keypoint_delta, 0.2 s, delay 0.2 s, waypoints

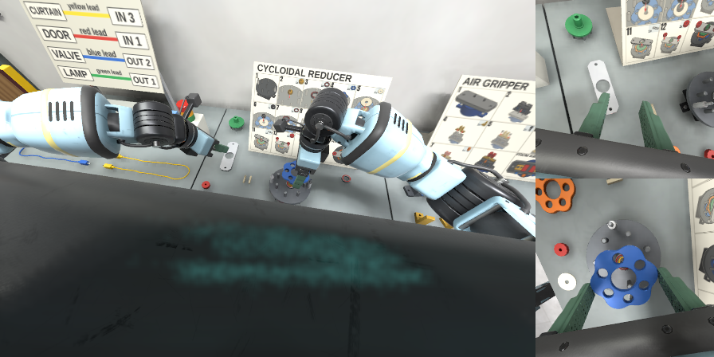R 90 453 314, -12 99 2, 20 0 98, 84. L -148 433 395, 38 80 47, 78 0 -63, 40. Base. Camera 1429, 0 84 54, 100 0 0

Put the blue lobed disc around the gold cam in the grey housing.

R492529502503501510493500492 L500500500 B500500500
